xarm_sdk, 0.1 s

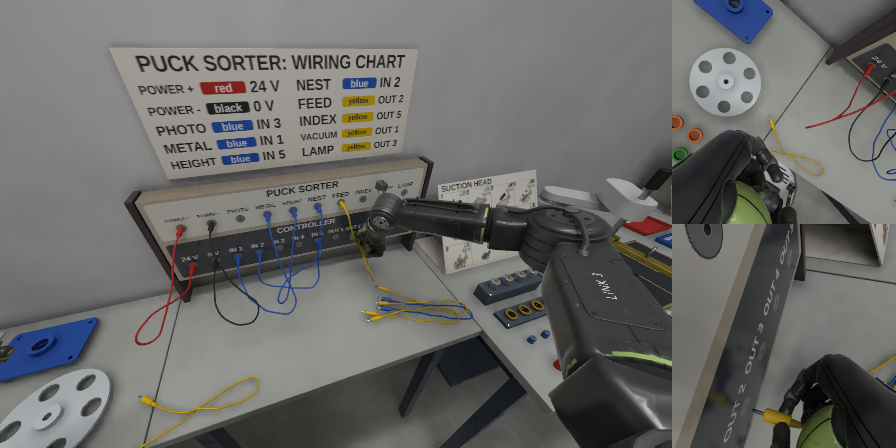R 621 -246 129, 53 55 -65, 0 -77 -64, 1, tips 18 34 106, 19 54 109, 7 45 63, -10 42 56, -22 42 51. L 349 299 327, -4 -87 -49, -37 -44 82, 14, tips 17 -26 106, 17 -68 108, 7 -44 74, -10 -40 66, -21 -39 59. Base. Head -17 36. Camera 107 -25 610, 77 -24 -59, -29 -96 0
right.set_servo_cartesian([620.8, -246.2, 128.6, -135.4, -23.8, -21.7])
right.set_gripper_position(5)
right.move_thumb(17.8, 33.8, 106.4)
right.move_index(19.0, 54.0, 108.9)
right.move_middle(6.6, 44.7, 63.0)
right.move_ring(-10.1, 42.4, 56.1)
right.move_little(-21.9, 41.8, 51.1)
left.set_servo_cartesian([348.7, 299.1, 326.7, 120.9, -17.7, -13.2])
left.set_gripper_position(125)
left.move_thumb(17.1, -26.5, 106.5)
left.move_index(17.3, -67.5, 108.0)
left.move_middle(6.6, -43.6, 73.7)
left.move_ring(-9.6, -40.1, 65.9)
left.move_little(-21.1, -39.2, 59.3)
base.move(0.0, 0.0, 0.0)
head.move(-17.0, 35.9)

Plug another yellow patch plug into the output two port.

right.set_servo_cartesian([625.1, -248.3, 128.0, -135.4, -23.8, -21.7])
right.set_gripper_position(0)
right.move_thumb(19.9, 50.8, 96.3)
right.move_index(23.0, 34.2, 94.7)
right.move_middle(6.6, 44.8, 63.0)
right.move_ring(-10.6, 41.9, 56.5)
right.move_little(-21.6, 41.9, 51.2)
left.set_servo_cartesian([348.9, 299.1, 326.6, 120.9, -17.7, -13.2])
left.move_thumb(17.1, -26.4, 106.0)
left.move_index(17.2, -67.8, 108.2)
left.move_middle(6.6, -43.6, 73.8)
left.move_ring(-9.7, -40.3, 65.3)
left.move_little(-20.8, -39.0, 58.9)
